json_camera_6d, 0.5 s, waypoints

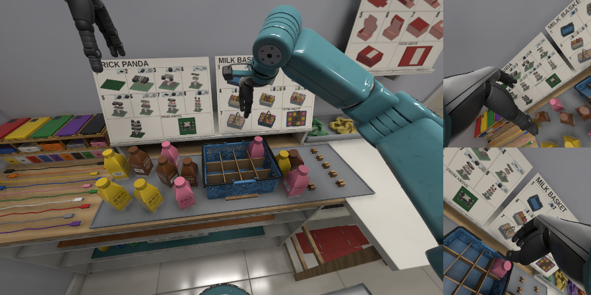R 74 -116 464, 1 72 69, -7 -69 72, 22, tips 15 28 124, 21 65 125, 4 66 126. L -225 -182 295, 0 72 69, 18 68 -71, 96, tips 15 12 123, 21 -106 124, 4 -106 125. Camera 515, 0 -72 -69
{"right": {"position": [0.074, -0.116, 0.464], "rotation": [-0.997, 0.058, -0.044, -0.072, -0.688, 0.722], "gripper": 0.022, "thumb": [0.015, 0.028, 0.124], "index": [0.021, 0.065, 0.125], "middle": [0.004, 0.066, 0.126]}, "left": {"position": [-0.225, -0.182, 0.295], "rotation": [0.984, -0.122, 0.127, 0.176, 0.682, -0.709], "gripper": 0.096, "thumb": [0.015, 0.012, 0.123], "index": [0.021, -0.106, 0.124], "middle": [0.004, -0.106, 0.125]}}

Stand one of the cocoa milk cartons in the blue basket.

{"right": {"position": [0.076, -0.074, 0.506], "rotation": [-0.997, 0.061, -0.044, -0.074, -0.688, 0.722], "gripper": 0.022, "thumb": [0.016, 0.028, 0.124], "index": [0.021, 0.065, 0.125], "middle": [0.004, 0.066, 0.126]}, "left": {"position": [-0.225, -0.182, 0.295], "rotation": [0.984, -0.122, 0.127, 0.176, 0.682, -0.709], "gripper": 0.096, "thumb": [0.015, 0.012, 0.123], "index": [0.021, -0.106, 0.124], "middle": [0.004, -0.106, 0.125]}}
